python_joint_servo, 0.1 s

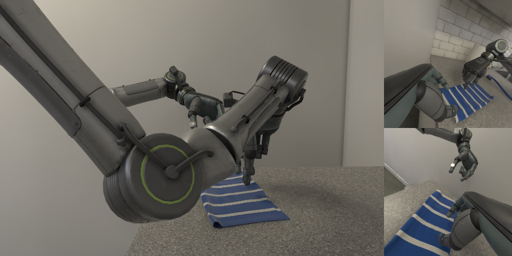R joints 22 26 93 59 -92 -41, 601 -292 50, -11 6 -99, 51 86 0, 30, tips 18 23 148, 18 89 149, 8 52 89, -12 48 79, -26 46 71. L joints 45 -4 57 60 -82 -10, 664 -105 114, -55 -57 -61, -72 70 0, 28, tips 18 -25 148, 18 -88 150, 7 -52 89, -12 -47 79, -25 -47 71. Torso joints 896. Camera 68 -789 309, 61 77 -20, 78 -63 -5
right.servo_j([0.387, 0.451, 1.619, 1.038, -1.610, -0.720])
right.gripper.move(0.030)
right.move_thumb(0.018, 0.023, 0.148)
right.move_index(0.018, 0.089, 0.149)
right.move_middle(0.008, 0.052, 0.089)
right.move_ring(-0.012, 0.048, 0.079)
right.move_little(-0.026, 0.046, 0.071)
left.servo_j([0.782, -0.075, 0.990, 1.050, -1.425, -0.176])
left.gripper.move(0.028)
left.move_thumb(0.018, -0.025, 0.148)
left.move_index(0.018, -0.088, 0.150)
left.move_middle(0.007, -0.052, 0.089)
left.move_ring(-0.012, -0.047, 0.079)
left.move_little(-0.025, -0.047, 0.071)
torso.move(0.896)

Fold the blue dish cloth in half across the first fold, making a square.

right.servo_j([0.366, 0.429, 1.584, 1.015, -1.572, -0.757])
right.move_index(0.018, 0.089, 0.150)
right.move_little(-0.025, 0.046, 0.071)
left.move_index(0.017, -0.088, 0.149)
